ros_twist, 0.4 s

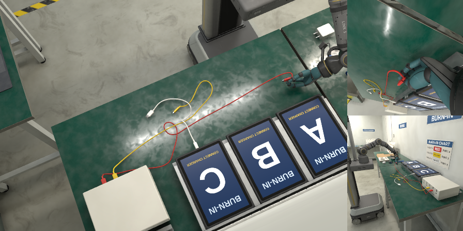R 498 -87 846, -34 -94 -3, 27 -6 -96, 0, tips 5 43 99, 20 38 101, 6 46 104. Base. Camera 877 -634 2081, -33 7 -94, 40 91 -7

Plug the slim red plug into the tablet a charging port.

twist: {linear: {x: 0.039, y: 0.007, z: -0.012}, angular: {x: 0.00, y: 0.44, z: 0.57}}
gripper: {position: 0.000}
thumb: {thumb_x: 0.013, thumb_y: 0.007, thumb_z: -0.003}
index: {index_x: 0.002, index_y: 0.005, index_z: 0.009}
middle: {middle_x: 0.000, middle_y: -0.009, middle_z: -0.003}
cmd_vel: {linear: {x: 0.000, y: 0.000}, angular: {z: 0.000}}
